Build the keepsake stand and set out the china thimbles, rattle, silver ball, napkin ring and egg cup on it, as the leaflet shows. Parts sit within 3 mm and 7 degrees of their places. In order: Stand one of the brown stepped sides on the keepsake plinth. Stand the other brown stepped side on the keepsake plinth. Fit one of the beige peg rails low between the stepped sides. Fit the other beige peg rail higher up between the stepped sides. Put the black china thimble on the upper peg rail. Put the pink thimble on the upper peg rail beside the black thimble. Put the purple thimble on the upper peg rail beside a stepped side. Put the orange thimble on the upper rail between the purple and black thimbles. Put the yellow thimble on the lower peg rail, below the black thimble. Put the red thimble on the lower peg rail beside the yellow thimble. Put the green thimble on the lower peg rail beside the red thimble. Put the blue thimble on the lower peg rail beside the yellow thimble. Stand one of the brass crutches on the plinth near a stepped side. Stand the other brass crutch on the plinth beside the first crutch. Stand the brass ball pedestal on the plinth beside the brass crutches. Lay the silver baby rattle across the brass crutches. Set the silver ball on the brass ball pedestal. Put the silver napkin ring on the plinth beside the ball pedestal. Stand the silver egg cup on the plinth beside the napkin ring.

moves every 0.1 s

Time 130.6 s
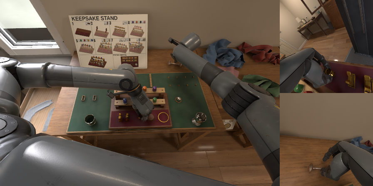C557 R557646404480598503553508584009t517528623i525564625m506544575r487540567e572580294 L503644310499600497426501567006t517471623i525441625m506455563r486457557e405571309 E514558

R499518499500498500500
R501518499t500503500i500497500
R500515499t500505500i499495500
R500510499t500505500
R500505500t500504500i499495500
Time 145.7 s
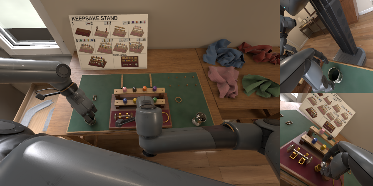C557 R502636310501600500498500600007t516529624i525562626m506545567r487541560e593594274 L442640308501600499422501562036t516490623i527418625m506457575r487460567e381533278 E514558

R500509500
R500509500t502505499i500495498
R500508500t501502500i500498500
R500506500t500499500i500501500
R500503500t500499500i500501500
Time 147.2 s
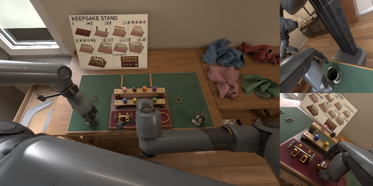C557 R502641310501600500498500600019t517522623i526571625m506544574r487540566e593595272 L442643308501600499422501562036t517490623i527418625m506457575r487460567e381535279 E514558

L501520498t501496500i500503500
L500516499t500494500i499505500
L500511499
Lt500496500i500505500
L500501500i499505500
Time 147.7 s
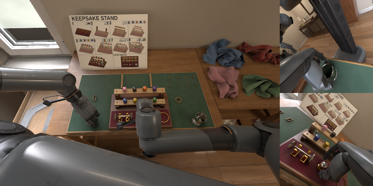C557 R502641310501600500498500600018t517522623i526570625m506544574r487540566e593595272 L442651307501600499422501562028t517485623i526423625m506457575r487460567e381541280 E514558

Lt500497500i499505500
Lt500501500i500501500
Lt500497500i500503499
Lt501492500i500507499m500500497r500500497
R500499500 Lt501489499i499509498
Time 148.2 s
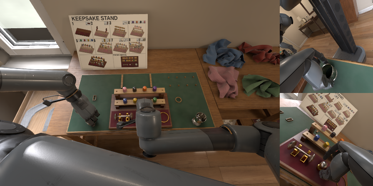C557 R502641310501600500498500600018t517522623i526570625m506544574r487540566e593595272 L442651308501600499422501562025t517483624i526426625m506457573r487460565e381541281 E514558

R500491501e501495504 Lm500500497r500500497
R500480501e501493507 L501499500t501489498i499511498m500500497r500500497
R501469502e501492508 L500492500m500500497r500500497
R503461505500499500500t500497500i500503500e502490509 L502483501m500500497r500500497
R504457516500496501500t500492500i501508500e505484510 L513477507m500500497r500500497
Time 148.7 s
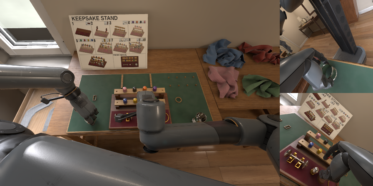C557 R503626312500600500497500600021t517520623i526572625m506544574r487540566e593591276 L443646308501600499422501562024t516482623i526427625m506456568r487460560e381539280 E514558

R506461527499492502500t500490500i501510500e510480509 L527475512
R513476538499487503500e520478501 L538475516m500500497r500499498
R522490542498484504500e529478490 L545476516e507514518
R534500534498483505500e537479477 L548478514e509517523
R544506522498482506500e541478467 L549479510m500499498r500499499
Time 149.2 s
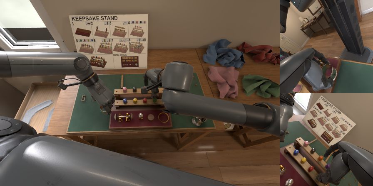C557 R514618330494600496470502595034t517512623i527581625m506544574r487540566e605580273 L465633316500600499422501562024t516482623i526427625m506456565r487459558e384543287 E514558

R551510507498483505500e542476459 L550480506
R554511496499485505500 L551480504
R553511488498487504500 L551481501
R552510482498488503500 L552483498
R551510479498489502500 L552486493
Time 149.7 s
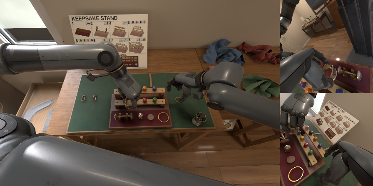C557 R542623326489599491446502584034t517512623i527581625m506544574r487540566e624564250 L493623317500600499422501562024t516482623i526427625m506455563r487458557e394555303 E514558

R550510477498490502500 L551491489e531517528
R548511476497491502500 L548503486e532518525
R545512475497492502500 L542516486
R541512476498493501500 L527531490
R534512479498494501500 L513540494
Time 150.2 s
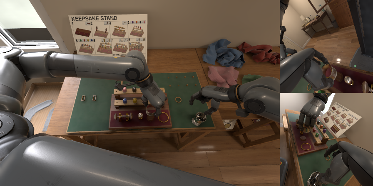C557 R566629313487598486434502575034t517512623i527581625m506544574r487540566e628546232 L514631311500600498422501562024t516482623i526427625m506455563r487458557e410567315 E514558

R521513485498495500500 L503537497
R512513492 L500527498
R505509496499499500500 L499514500
L499505500
hold
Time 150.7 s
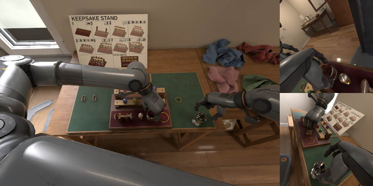C557 R571633309487598484431503572034t517512623i527581625m506544574r487540566e629545229 L515641310501600499422501562024t516482623i526427625m506455563r487458557e412573313 E514558

Lt503490499r500499499
R499501500
R499506499 L500502500500500501500
R499513498 L499505500
R498518499 L499506500500500501500
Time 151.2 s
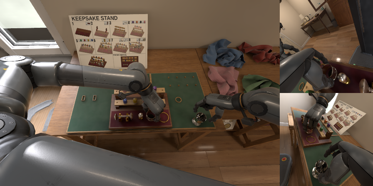C557 R571637309488598484431503572034t517512623i527581625m506544574r487540566e629547230 L515642310500600499422501562025t517483623i526427625m506455563r486457556e412574313 E514558

R498518500t500504500i500497500 L500506499
R499515500t500506500i500495500 L500507499
R500511499 L500508500t501492499i499508499
R500505499t500504500i500495500 L500507500t501497500i500503500
Rt500503500i500495500 L500505500t500501500i500499500
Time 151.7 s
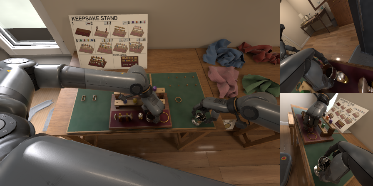C557 R571643309488598484431503572025t517517623i526575625m506544574r487540566e629551231 L515646310499600499422500562026t517483624i526426625m506455563r486457556e413576313 E514558

Rt500503500i500495500 Lt500501500
Rt500499500i500495500 Lt500502500i500498500
Rt500502500i500497500 Lt500502500i500498500
Rt501507499i500494498m500500498r500500499 Lt500506500i501494500m500500502r500501502
Rt501512498i499491497m500500497r500500497 Lt500505500i501494500m500500506r500501505
Rm500500497 Lt500503500r500501505
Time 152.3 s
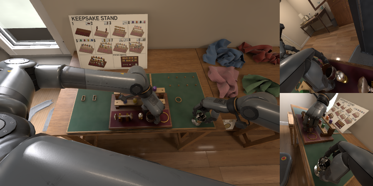C557 R571643309488598484431503572022t517519623i526571624m506544573r487540565e629551231 L515646310499600499422500562034t517489624i527420625m506456566r487458558e413576313 E514558

Rt501511498i499490498m500500497r500500497 L500499500m500500506r500501505
Rm500500497r500500497 L499492499m500500505r500501505
R500499500t502510499m500500497r500500497 L499482499m500501505r500501504
R500492500m500500497r500500497 L499470499r500501503
R497484500500499500500 L497461501e493479504
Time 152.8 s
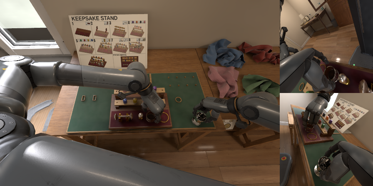C557 R571642309488598484431503572022t516519623i526571625m506544568r487540560e629550231 L515639310499600499422500562036t517490624i527418625m506457574r487460566e411573313 E514558

R484481501500496500500m500500497r500501497 L490457504e488473502
R470481502500493500500 L482457508
R457485504500490500500e498511522 L470469511
R450490506500489500500m500501498r500501499 L460482512
R447494506500488500500 L457493510
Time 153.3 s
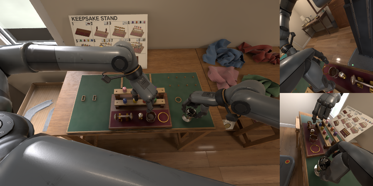C557 R553634310490598483422503562022t516519623i526571625m506544565r487542557e628554239 L502620314500600499422500562035t517490624i527418625m506457575r487460566e400558309 E514558

R448496504500488500500 L461499507
R454498503500489500500 L474503504
R461499503500490500500 L485505503
R472502502500493501500 L493504502
R483503501500496501500
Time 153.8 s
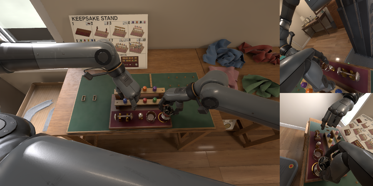C557 R531633312494598481411503546022t516519623i526571625m506545564r487542557e622566255 L489621317499600499422500562035t517490624i527418625m506457575r487460566e393553302 E514558

R492502500
hold
hold
hold
R501503501500500499500
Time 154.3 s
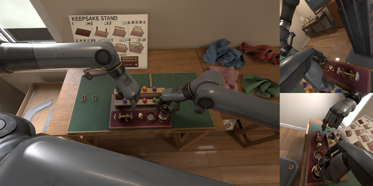C557 R528634312494598481410503544022t516519623i526571625m506545564r487542557e621568257 L489621317499600499422500562035t517490624i527418625m506457575r487460566e392553302 E514558

R501506500
R501508500
R502508500499500499500t502508499i499492499
R501507500t501503500i500497500
R500507500500500500500t500499500i500501500
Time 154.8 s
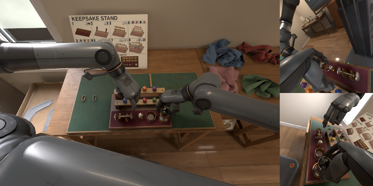C557 R529637312495598480410505544023t516519624i526572625m506545564r487542557e620569257 L489621317499600499422500562035t517490624i527418625m506457575r487460566e393553302 E514558

Rt500499500
Rt500498500i500502500
Rt500498500i500502500
Rt500494500i501506500m500500502r500499502
Rt500496500m500499505r500499505
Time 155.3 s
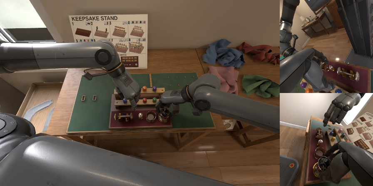C557 R529639312495598480410504544028t516515624i526575625m506545564r487542557e620570257 L489621317499600499422500562035t517490624i527418625m506457575r487460566e393553302 E514558

Ri500504500m500498507r500499505
Ri500502500m500499507r500499506
R500494500t501500500m500500506r500499505
R501486500
R501475501r500500502e504484502
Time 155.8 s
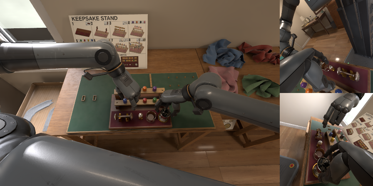C557 R529636312495598480410504544032t517513624i527580625m506544574r487540566e621569257 L489621317499600499422500562035t517490624i527418625m506457575r487460566e393553302 E514558

R501466501m500500501
R505458500
R512453501
R523458502
R535466503
